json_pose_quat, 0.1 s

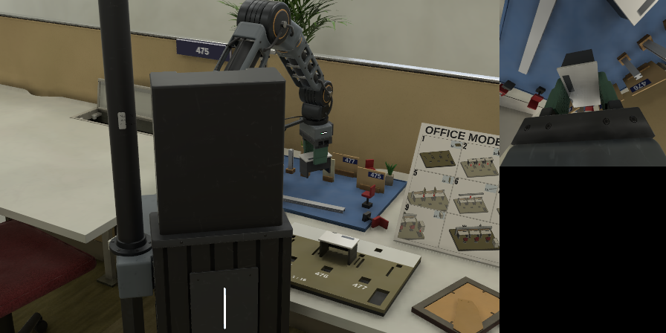R 407 -343 115, 5 -4 -100, 97 22 4, 47. Base. Camera -1267 137 812, 91 -16 -39, -17 -99 0
{"arm": {"position": [0.407, -0.343, 0.115], "rotation": [0.031, 0.623, 0.781, -0.002], "gripper": 0.047}, "base": [0.000, 0.000, 0.000]}

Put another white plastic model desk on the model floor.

{"arm": {"position": [0.353, -0.350, 0.127], "rotation": [0.022, 0.512, 0.858, -0.008], "gripper": 0.037}}
